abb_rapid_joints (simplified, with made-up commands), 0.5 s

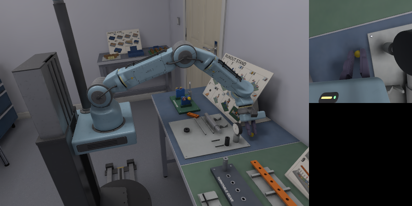R joints 12 64 1 69 -60 59 -86, 690 -234 34, -1 -54 -84, -100 3 0, 15. Torso joints 536. Base. Camera 165 -891 611, 13 88 -46, 98 -19 -8
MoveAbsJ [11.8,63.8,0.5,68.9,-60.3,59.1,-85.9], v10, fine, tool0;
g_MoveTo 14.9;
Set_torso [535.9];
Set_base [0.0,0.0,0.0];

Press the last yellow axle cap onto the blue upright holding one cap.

MoveAbsJ [21.2,54.7,17.1,79.6,-40.7,69.0,-96.4], v300, fine, tool0;
g_MoveTo 7.1;
Set_base [0.0,0.1,0.0];
